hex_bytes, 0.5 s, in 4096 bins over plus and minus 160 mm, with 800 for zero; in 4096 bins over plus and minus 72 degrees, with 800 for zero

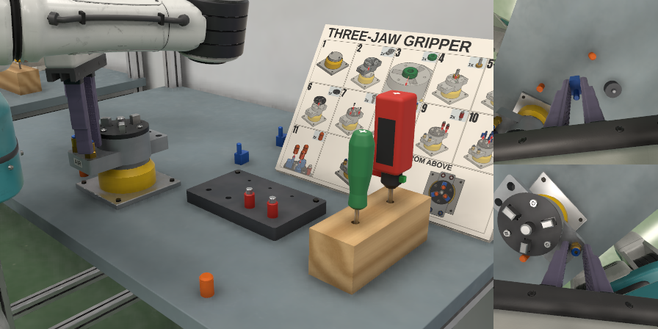R -272 301 877, 1 100 -1, -12 -1 -99, 26. L -364 266 1120, 1 100 2, 10 -2 99, 17. Base. Camera 414, -1 37 93, 100 3 0

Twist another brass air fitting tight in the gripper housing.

800800800800800800E42800800800800800800FFF800800800
